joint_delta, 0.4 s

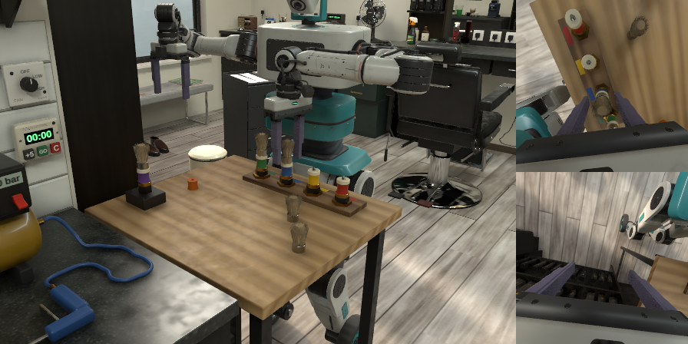R joints 115 100 -86 129 -74 115 -148, 256 -422 180, 0 0 -100, 0 100 0, 128. L joints 95 39 -89 123 96 -92 -20, 352 123 96, 0 0 -100, 97 -25 0, 62. Torso joints 358. Base. Camera 1379 803 542, -74 -56 -37, -61 80 0

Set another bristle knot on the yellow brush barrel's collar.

L539498530487554470616500
